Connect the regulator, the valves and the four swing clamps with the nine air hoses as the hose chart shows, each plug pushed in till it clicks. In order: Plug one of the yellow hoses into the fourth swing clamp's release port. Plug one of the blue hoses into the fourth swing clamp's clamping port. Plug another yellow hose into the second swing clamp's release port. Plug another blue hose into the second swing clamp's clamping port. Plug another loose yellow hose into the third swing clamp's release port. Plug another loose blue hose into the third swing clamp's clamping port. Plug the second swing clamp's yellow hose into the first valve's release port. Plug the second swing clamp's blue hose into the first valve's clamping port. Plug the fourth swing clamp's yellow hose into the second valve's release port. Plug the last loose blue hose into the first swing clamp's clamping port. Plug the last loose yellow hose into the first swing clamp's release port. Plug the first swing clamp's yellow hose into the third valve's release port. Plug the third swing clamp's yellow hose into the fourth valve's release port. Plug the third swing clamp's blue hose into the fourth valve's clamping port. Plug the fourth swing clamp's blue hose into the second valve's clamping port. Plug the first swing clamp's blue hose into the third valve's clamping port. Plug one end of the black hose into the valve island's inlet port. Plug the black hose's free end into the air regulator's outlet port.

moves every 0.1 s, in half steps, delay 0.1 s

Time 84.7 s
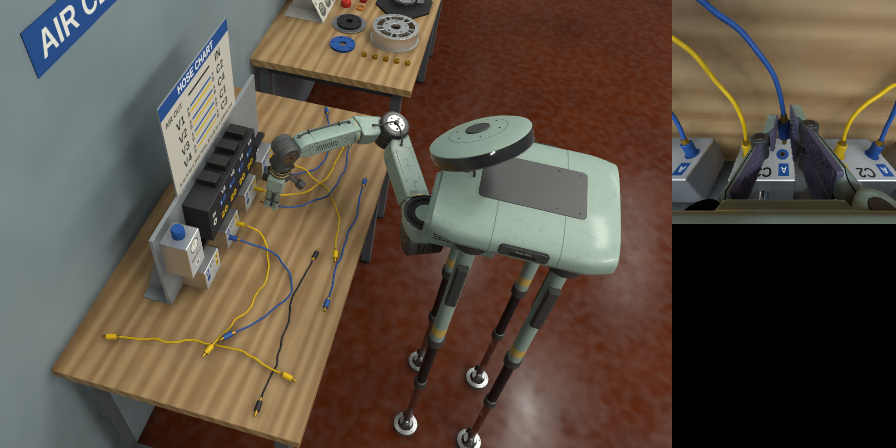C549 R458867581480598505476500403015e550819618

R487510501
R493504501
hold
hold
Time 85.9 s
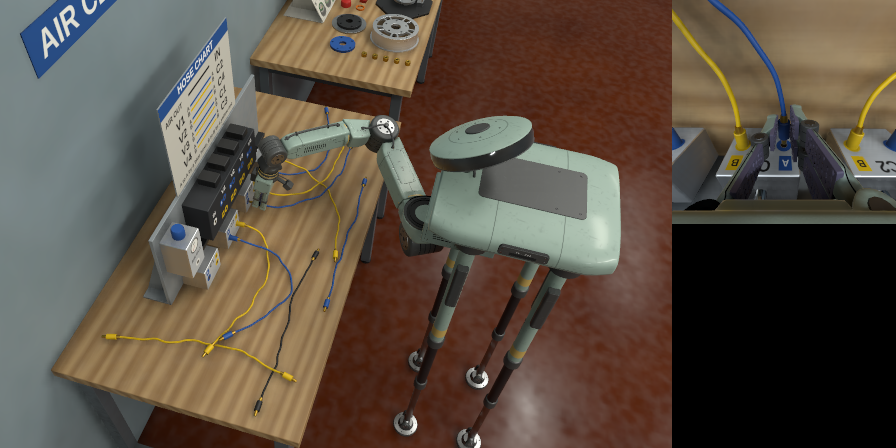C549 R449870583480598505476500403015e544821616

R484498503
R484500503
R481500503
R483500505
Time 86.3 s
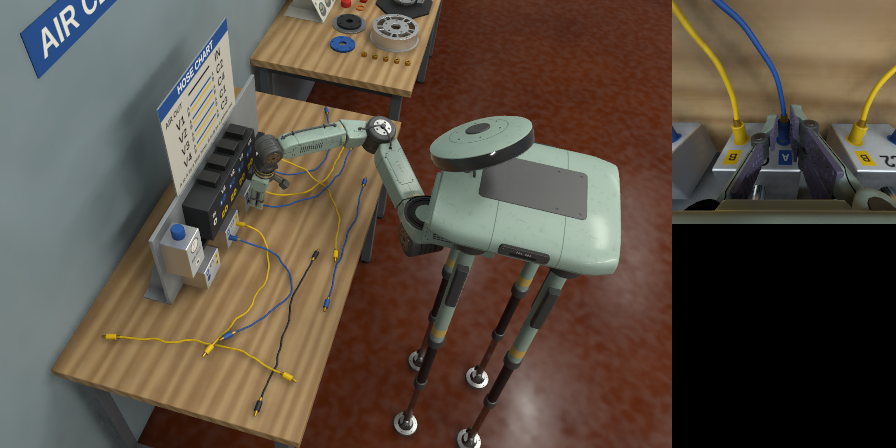C549 R447870583480598505476500403014e541822616

R480500504
hold
hold
R490500504
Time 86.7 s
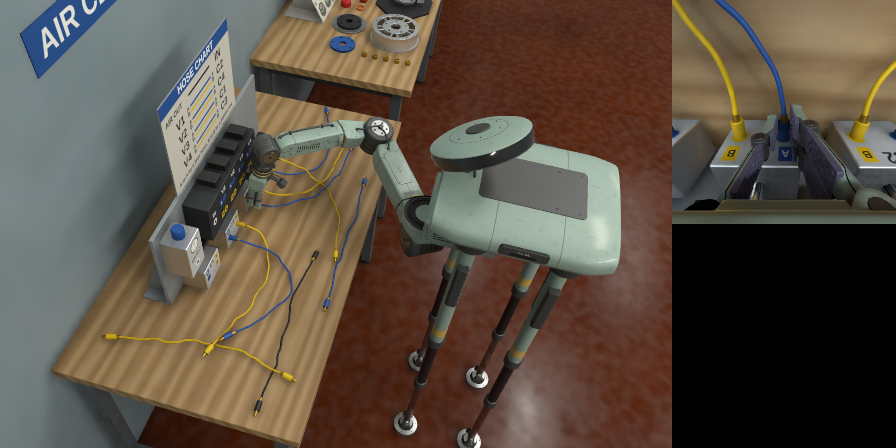C549 R445870584481598505476500403014e539822615

Re502492499
hold
hold
R496500501
R500500500
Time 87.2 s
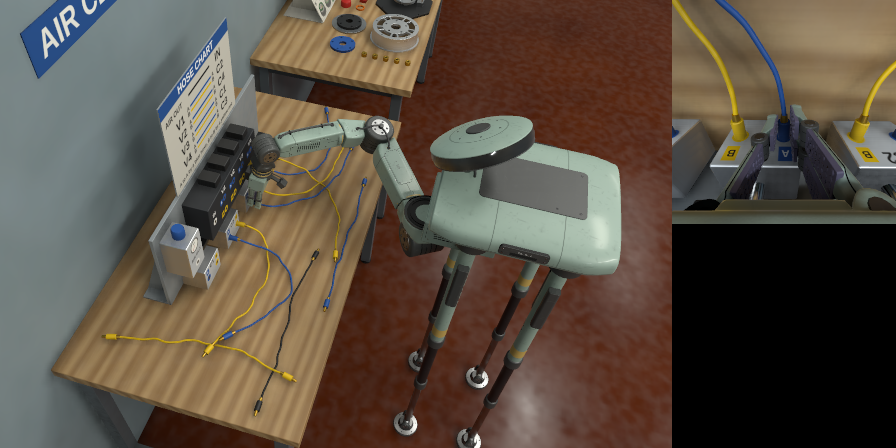C549 R445870584481598505476500403014e540821615

hold
R500500500
hold
hold
R500500500500500500512
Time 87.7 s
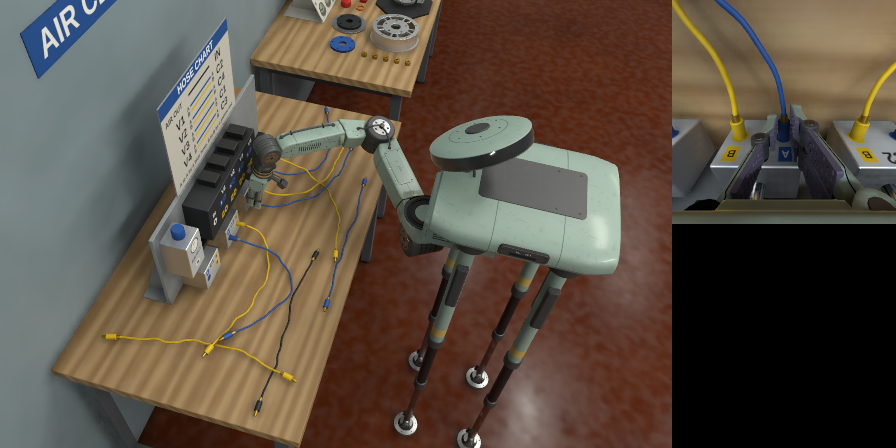C549 R445870584480598505476500403014e540821615

hold
hold
hold
hold
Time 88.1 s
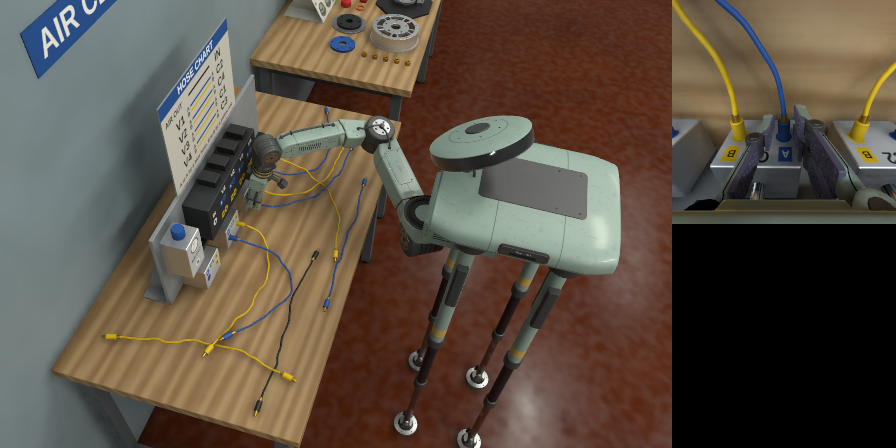C549 R445870584480598505476500403027e540821615

hold
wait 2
R510478496500500500496
R525456492
R547450475
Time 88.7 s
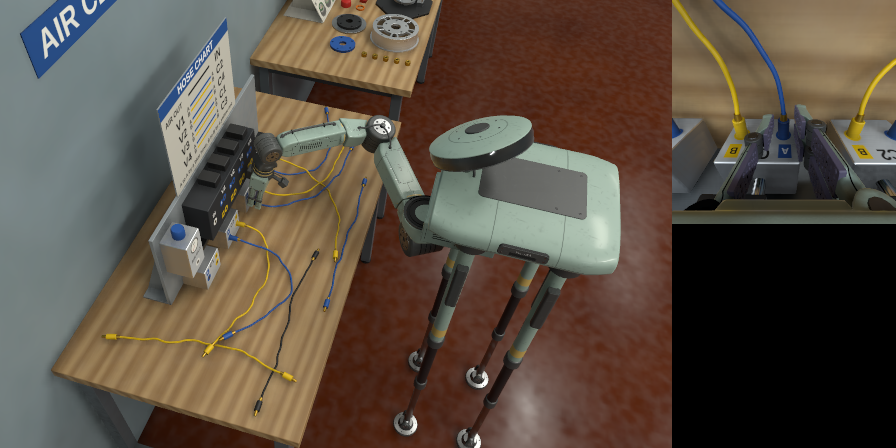C549 R447867583480598505476500403023e541820615

R558456454500496500500e534470502
R547468426500488500500e514472495
R527480404499480498500e482482486
R502494394499472498500e453492477
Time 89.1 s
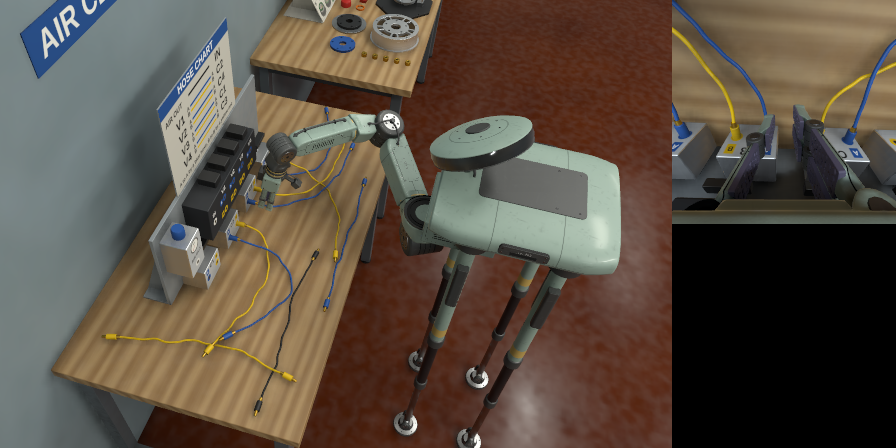C549 R457858571479598504482500402023e546815615

R485502393499468498500e439496471
R477504392500468500500e431500465
R476504394500468500500e422520462
R476504394500466500500e416534459
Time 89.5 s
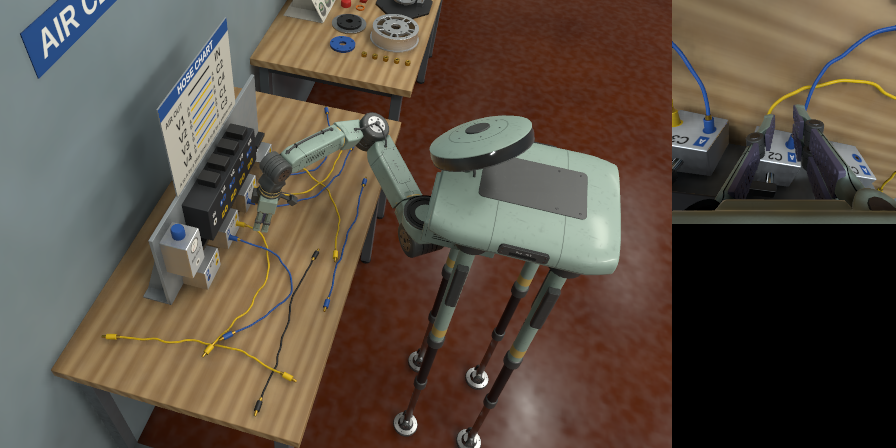C549 R454858548479598500505501400023e534813609

R476504391499466498500e419526451
R477504392500468500500e430508445
R477504395498468501500e436506442
R477504395498466501500e439504437
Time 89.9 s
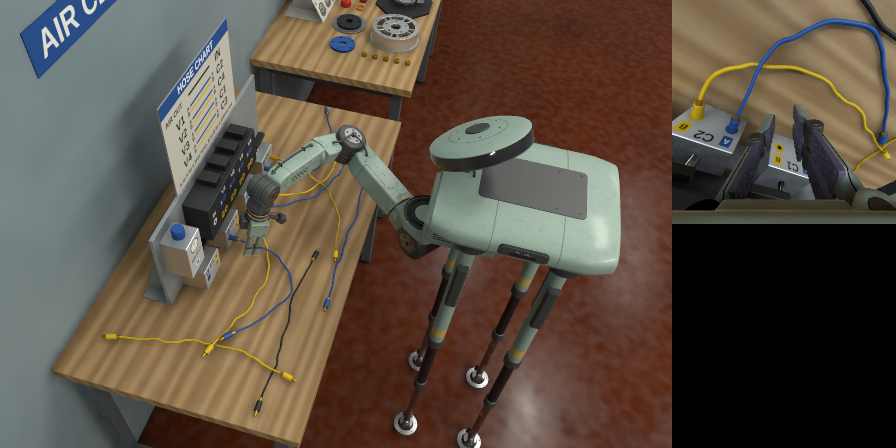C549 R448859524480598494530501404023e517818599

R477504395498468501500e442504431
R477502392498468501500e444504424
R477504392500466500500e447506422
R477504392498466501500e450508416
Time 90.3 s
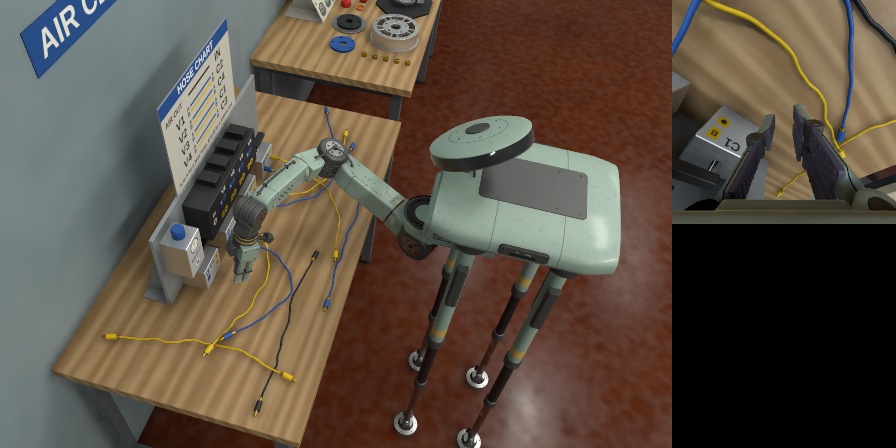C549 R442860501483598490552500415023e503819584

R477504392498468501500e456510414
R476504391498468501500e459512408
R476504394498468501500e465510406
R475506396500468503500e472512405
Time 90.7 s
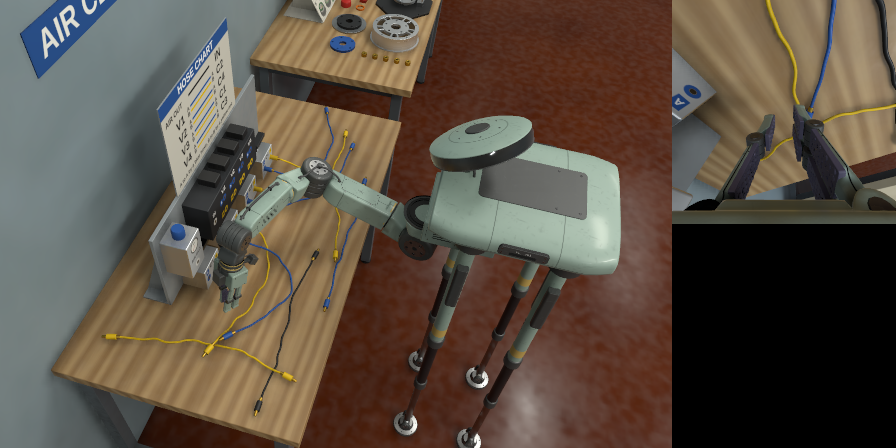C549 R437861478486598485571500430023e493821564

R474508398500472503500e479510401
R473510415498480501500e484510410
R474512437498490501500e493510434
R478514463498496501500
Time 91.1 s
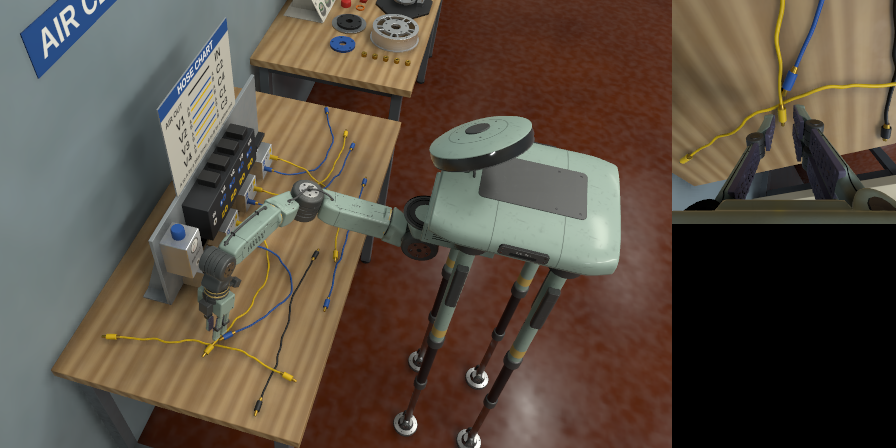C549 R431863458489598483583500444023e488823543

R481514485
R487510498
R493506501
hold
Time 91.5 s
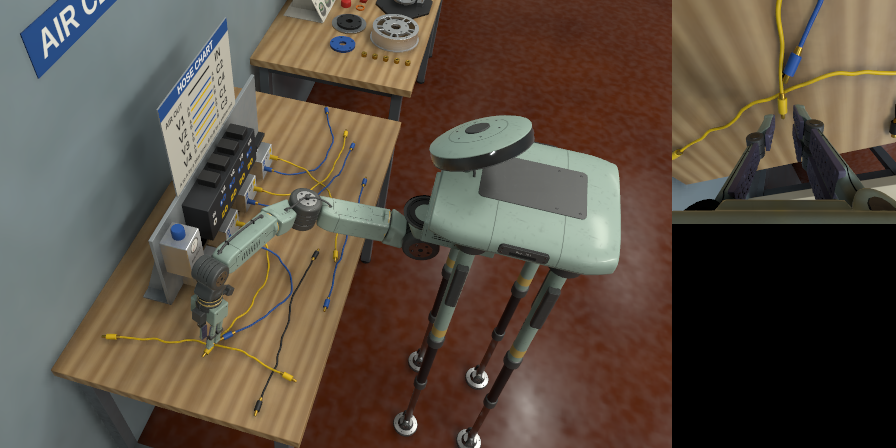C549 R428865454489598483584500445023e487825536

hold
hold
R501518507500498500500
R502536511498496501500
R502548511498496501500
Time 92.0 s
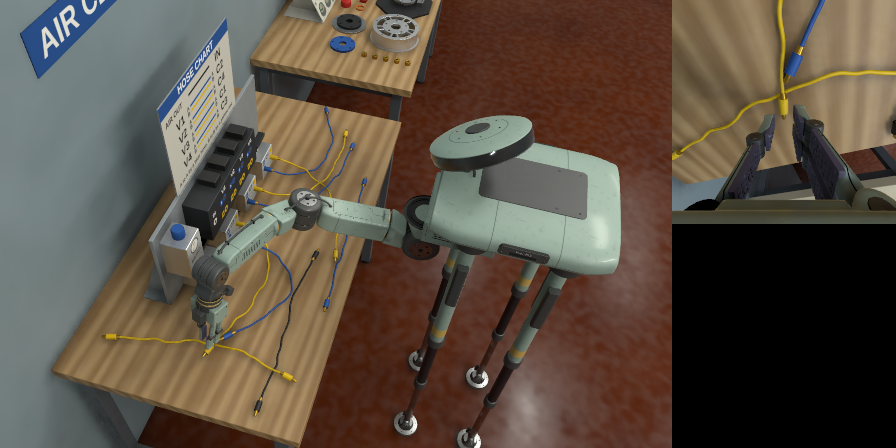C549 R428867455489598483584500445023e487826537

R502544506500496500500
R501536504
R501524502e500506506
R500510500
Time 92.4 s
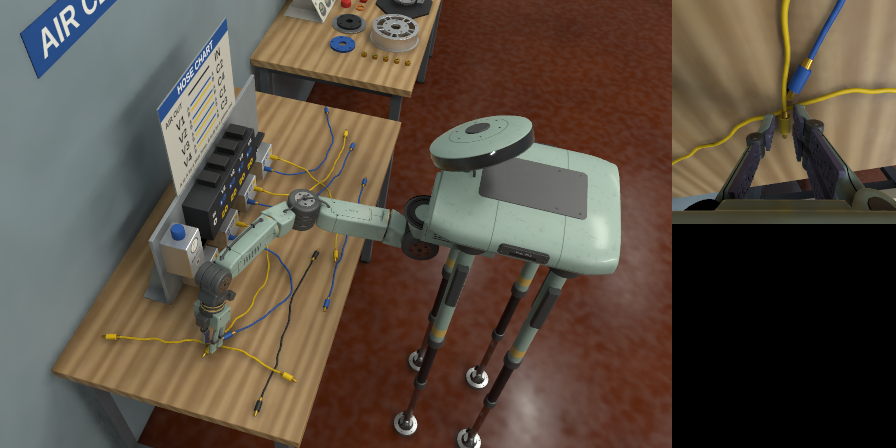C549 R429876457489598482585500448023e486831541

hold
hold
hold
R500490500
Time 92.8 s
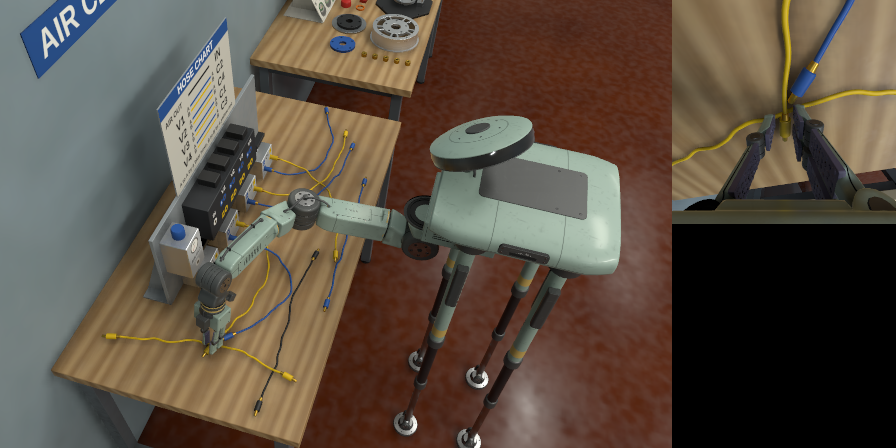C549 R428877457489598482585500448023e486830541

R500474500
R500462500
R502462499
R502472499
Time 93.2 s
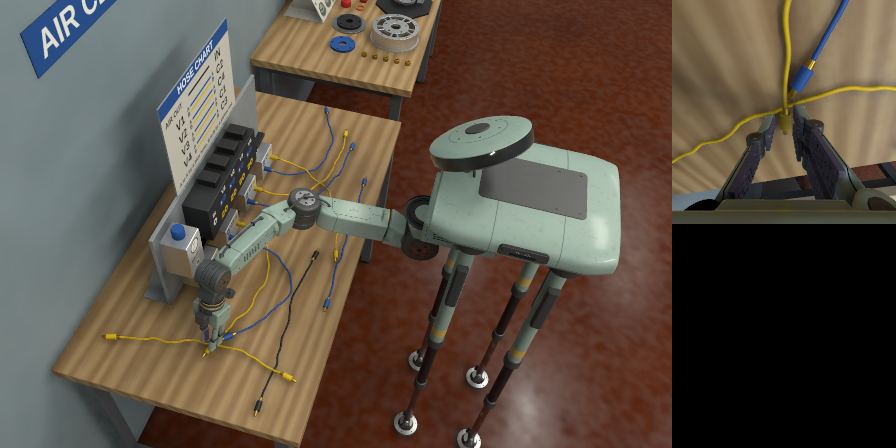C549 R428872457489598482585500447023e486829541

R500484500
R498492501
hold
hold
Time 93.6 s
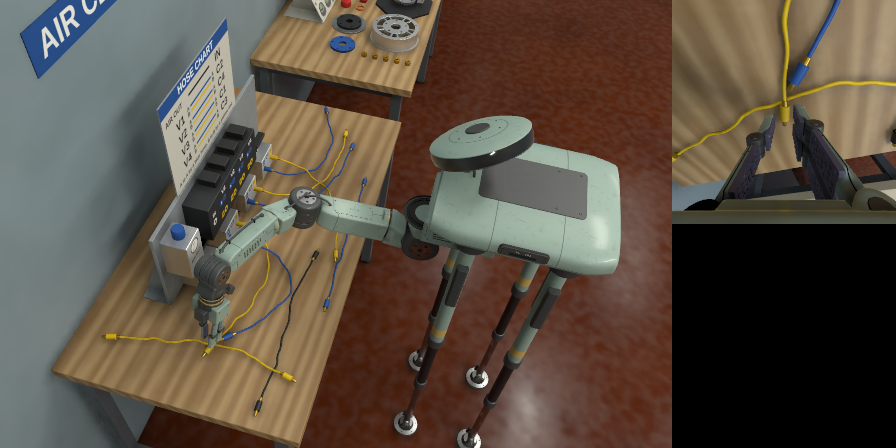C549 R429868457489598482585500448023e486827540

R492512488
R487526477
R487536477e497512476
R491538484e498510486
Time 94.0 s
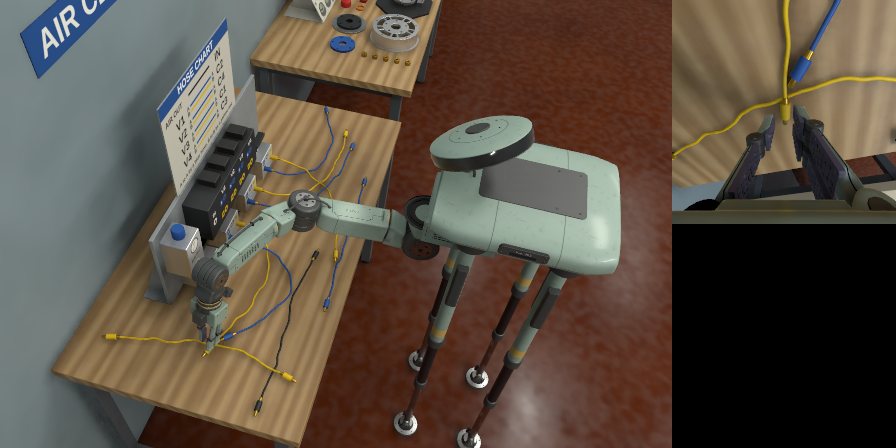C549 R427870454489598482585500448023e486828537

R495530491
R499522496
R500512500
hold
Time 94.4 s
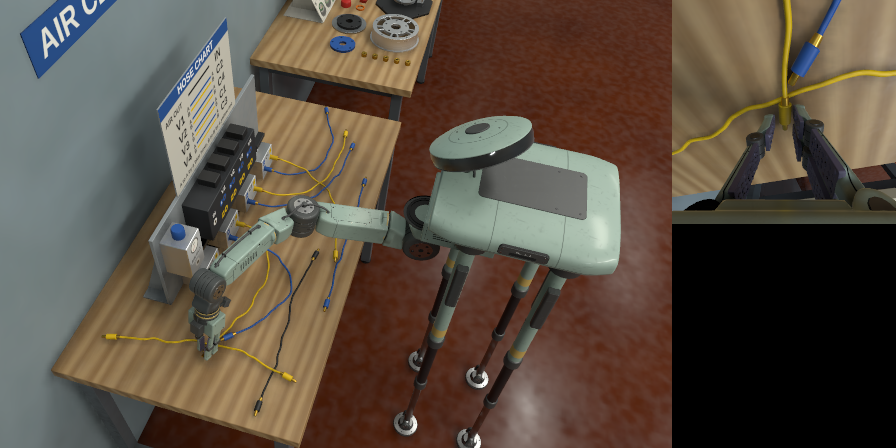C549 R426877452489598482585500448023e486831535

hold
hold
R500498500500500500477
hold
hold
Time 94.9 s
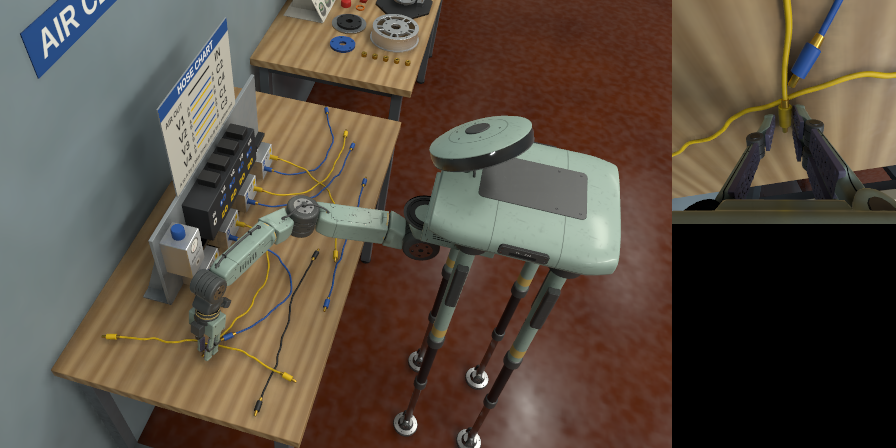C549 R426878452489598482585500448021e486831535

hold
hold
hold
hold
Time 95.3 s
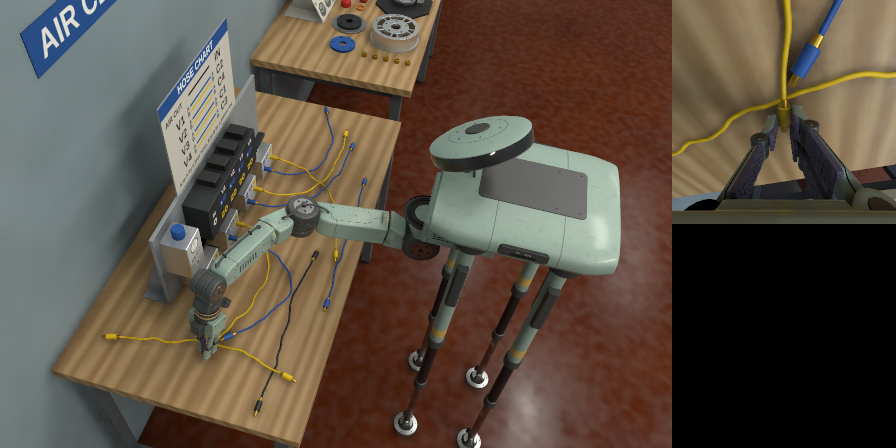C549 R426877452489598482585500448015e486831535

hold
hold
hold
R502482496
R501468489
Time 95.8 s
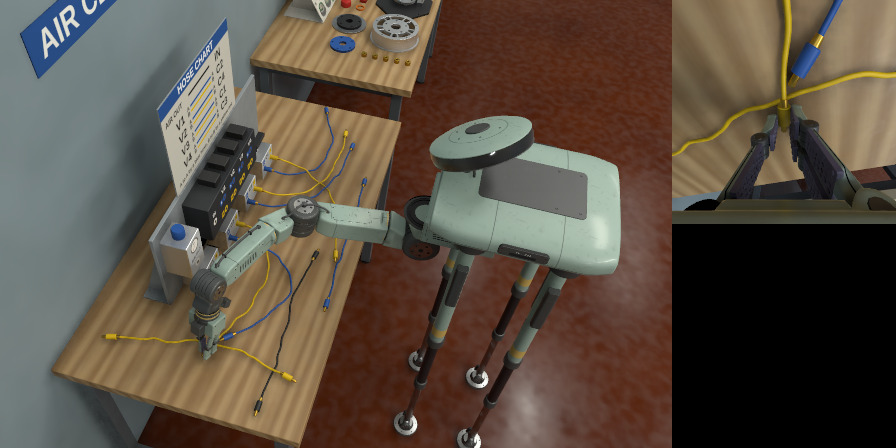C549 R426877452489598482585500448015e486831535

R499472466
R499488448
R500510452501500502500
R500526473
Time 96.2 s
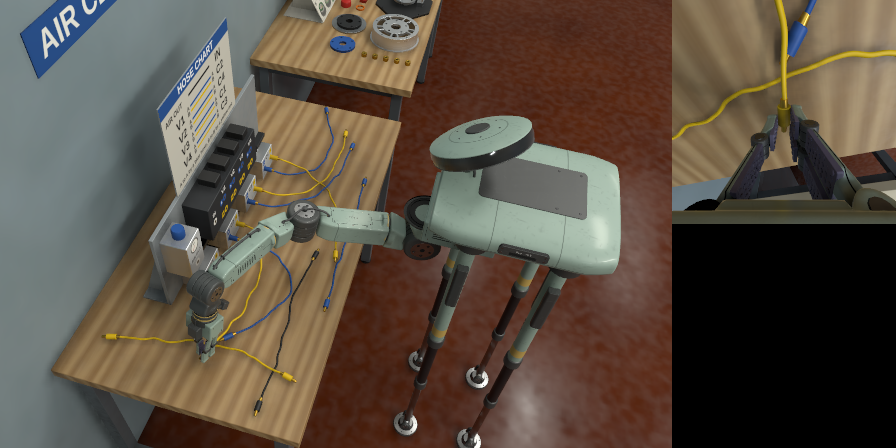C549 R426872446490598482585500448015e486829527

R499526490
R500518497
hold
R500502500
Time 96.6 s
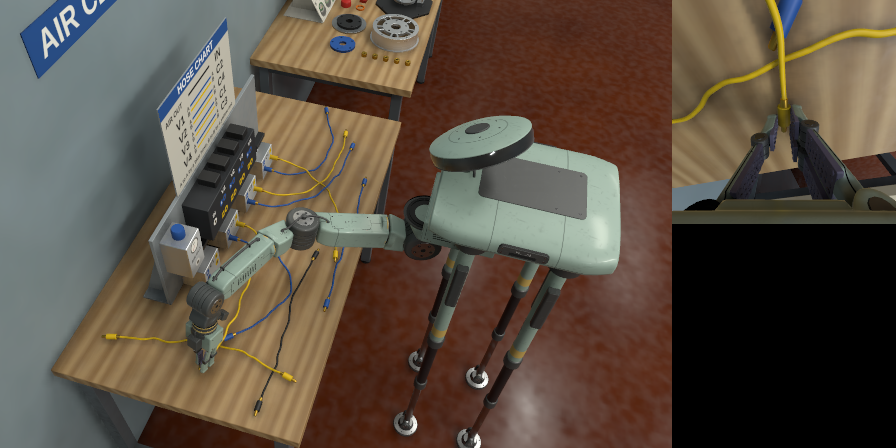C549 R426877442489598483585501448015e486831524

hold
hold
R499502498500500500510
R500502500500500500508
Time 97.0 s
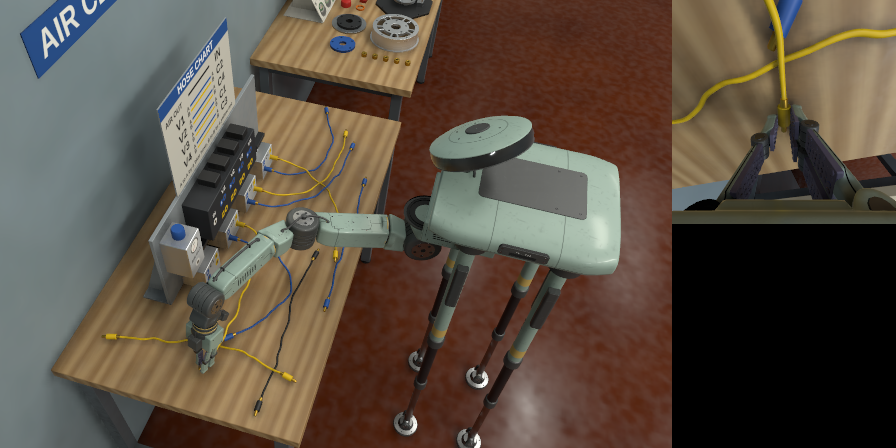C549 R426877442489598483585501448015e486832524

hold
R500500500
hold
hold
